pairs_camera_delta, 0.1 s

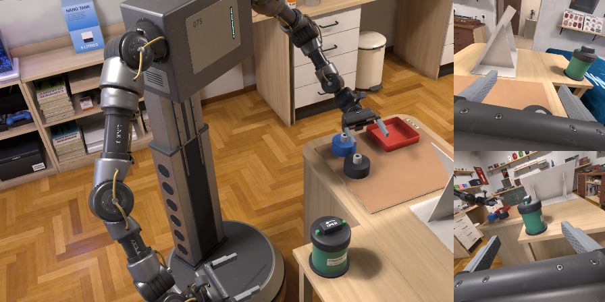R 45 330 1290, 88 -31 37, 48 56 -68, 110. L 505 -49 1696, 25 71 -65, -96 25 -9, 110. Base. Camera 1951, -10 -78 -62

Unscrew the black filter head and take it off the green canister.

R: position x=+1 y=+8 z=+6 | L: position x=+1 y=+8 z=+6 | base forward=+0 left=+0 turn_left=+0.0
